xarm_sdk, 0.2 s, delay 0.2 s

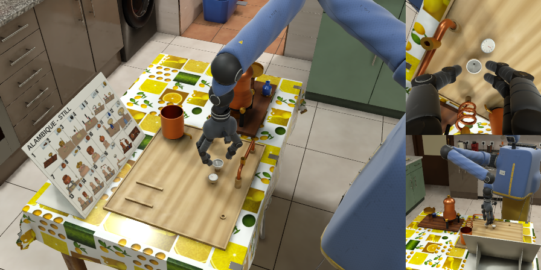R 608 72 78, 0 0 -100, 53 85 0, 50, tips 0 -37 177, 15 35 178, -15 35 178. Base. Camera -27 792 1046, 52 -53 -67, -71 -71 0
arm.set_servo_cartesian([607.9, 72.3, 77.6, -180.0, -0.1, 148.3])
arm.set_gripper_position(277)
arm.move_thumb(0.0, -36.7, 176.6)
arm.move_index(15.2, 35.3, 178.0)
arm.move_middle(-15.2, 35.5, 178.4)
base.move(0.0, 0.0, 0.0)

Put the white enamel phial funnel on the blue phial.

arm.set_servo_cartesian([608.2, 72.8, 70.5, -180.0, -0.1, 148.3])
arm.set_gripper_position(279)
arm.move_thumb(0.0, -36.8, 176.6)
arm.move_index(15.2, 35.4, 177.9)
arm.move_middle(-15.2, 36.1, 178.4)
